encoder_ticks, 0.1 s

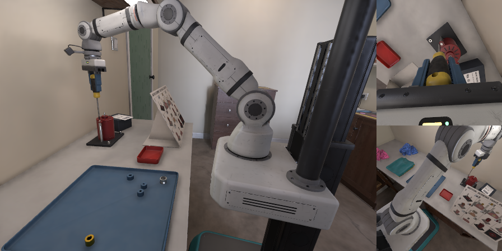R joints 6 43 59 0 78 -74, 727 -69 1054, 0 1 -100, 93 -37 0, 33. Torso joints 484. Base. Camera 156 613 1164, 19 -93 -31, -97 -22 6
2116,2541,2720,2051,2934,1203,33,484,0,0,2048

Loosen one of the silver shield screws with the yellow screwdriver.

2121,2553,2699,2051,2940,1206,24,484,0,0,2048
